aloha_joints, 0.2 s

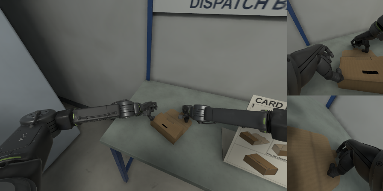R joints 94 26 -123 88 -139 39 -96, 623 -85 2, 11 2 -99, 97 22 12, 25, tips 14 15 90, 13 68 93, 5 37 62, -8 34 55, -18 33 50. L joints 57 50 -76 111 32 -37 82, 547 76 57, 13 -56 -82, -98 7 -20, 26, tips 15 -13 90, 13 -66 91, 5 -37 62, -8 -34 55, -17 -33 50. Torso joints 704. Base. Camera 135 24 534, 73 22 -64, 28 -96 0
[1.001, 0.872, -1.318, 1.944, 0.554, -0.648, 1.432, 0.32, 0.015, -0.013, 0.090, 0.013, -0.066, 0.091, 0.005, -0.037, 0.062, -0.008, -0.034, 0.055, -0.017, -0.033, 0.050, 1.636, 0.451, -2.153, 1.533, -2.418, 0.679, -1.671, 0.31, 0.014, 0.015, 0.090, 0.013, 0.068, 0.093, 0.005, 0.037, 0.062, -0.008, 0.034, 0.055, -0.018, 0.033, 0.050, 0.704, 0.000, 0.000, 0.000]

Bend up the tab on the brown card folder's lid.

[0.991, 0.872, -1.316, 1.944, 0.536, -0.644, 1.437, 0.34, 0.012, -0.011, 0.091, 0.013, -0.066, 0.091, 0.005, -0.036, 0.063, -0.008, -0.034, 0.055, -0.017, -0.033, 0.050, 1.621, 0.494, -2.152, 1.570, -2.526, 0.605, -1.680, 0.34, 0.016, 0.009, 0.091, 0.014, 0.063, 0.091, 0.005, 0.037, 0.062, -0.008, 0.034, 0.055, -0.018, 0.033, 0.050, 0.704, 0.000, 0.000, 0.000]
